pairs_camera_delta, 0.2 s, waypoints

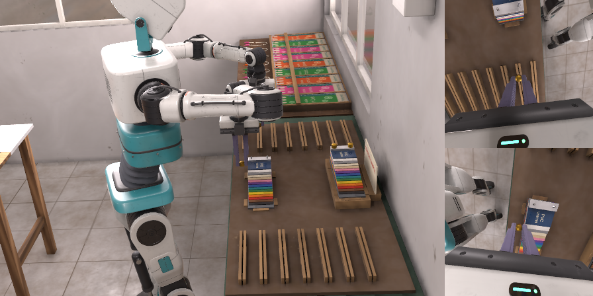R 67 47 1949, 7 89 46, 100 -4 -7, 17. L 137 -98 2156, 7 88 46, -100 4 8, 17. Base. Camera 1039, -7 -89 -46

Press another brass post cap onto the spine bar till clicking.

R: position x=+22 y=-20 z=+24 rotation rx=+0.0 ry=+0.2 rz=-0.1 grip=-17 | L: position x=+0 y=+0 z=+0 rotation rx=-0.1 ry=+0.0 rz=+0.0 grip=-17 | base forward=+0 left=+0 turn_left=+0.0
